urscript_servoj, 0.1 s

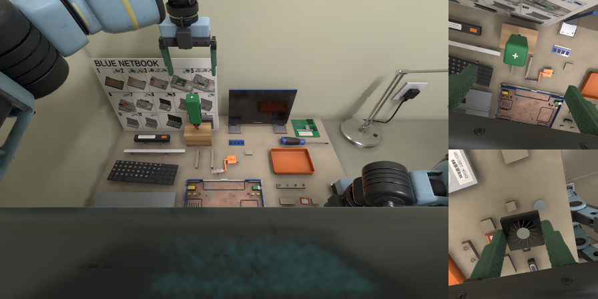R joints 90 76 -112 140 -119 72 -16, 249 -309 895, 1 0 -100, -100 8 -1, 45. L joints 112 11 -89 56 -83 98 -134, 580 90 1142, 0 0 -100, 0 -100 0, 110. Torso joints 502. Base. Head 0 54. Camera 108 0 1416, 58 0 -81, 0 -100 0
servoj([1.5761, 1.3244, -1.9558, 2.4485, -2.0697, 1.2572, -0.2727]) # right
rq_move(151) # right
servoj([1.9471, 0.1899, -1.5501, 0.9739, -1.4561, 1.7139, -2.3455]) # left
rq_move(0) # left
set_torso([0.502])
set_base([0.000, 0.000, 0.0000])
set_head([-0.0010, 0.9493])

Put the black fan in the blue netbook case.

servoj([1.5386, 1.1156, -1.9136, 2.4465, -2.0770, 1.3067, -0.0803]) # right
rq_move(173) # right
servoj([1.9459, 0.1895, -1.5501, 0.9726, -1.4560, 1.7129, -2.3469]) # left
set_base([0.000, 0.000, -0.0003])
set_head([-0.0021, 0.9492])
